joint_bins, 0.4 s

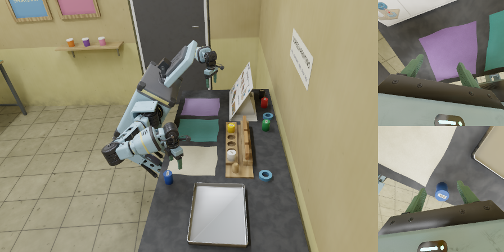R joints 125 114 -72 132 103 -104 -22, 258 -495 120, 0 1 -100, 66 -75 0, 76. L joints 156 63 -99 121 -67 99 28, 414 294 181, 0 0 -100, -50 -87 0, 84. Torso joints 304. Base. Camera 533 -1540 1112, -14 80 -58, 99 11 -9

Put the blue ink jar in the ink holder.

99 162 134 130 126 152 102 176 128 128 128 128 128 128 128 194 129 128 128 128
